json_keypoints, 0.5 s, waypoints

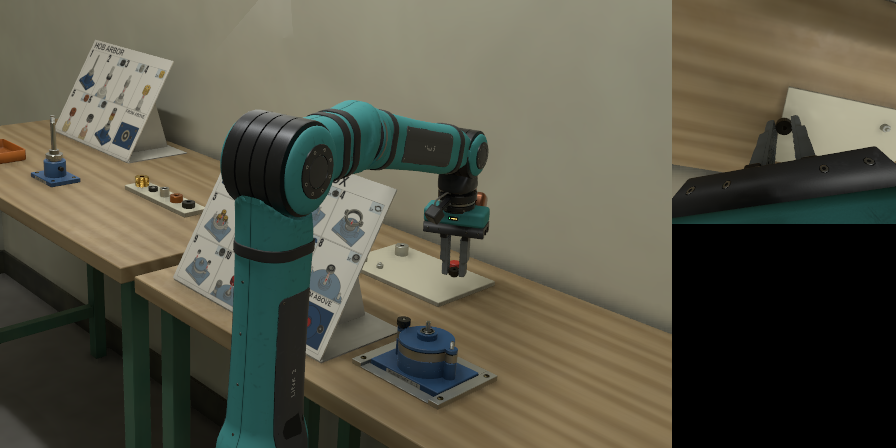R 458 -399 69, 2 -6 -100, 56 83 -4, 21. Base. Camera -1027 165 696, 92 -21 -33, -20 -98 5
{"arm": {"points": [455.2, -391.3, 188.3, 446.3, -415.6, 69.3, 469.0, -381.6, 67.7]}, "base": [0.0, 0.0, 0.000]}

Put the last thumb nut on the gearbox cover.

{"arm": {"points": [294.1, -360.7, 244.0, 310.3, -398.9, 130.2, 308.3, -366.9, 123.9]}, "base": [0.1, -0.2, 0.001]}
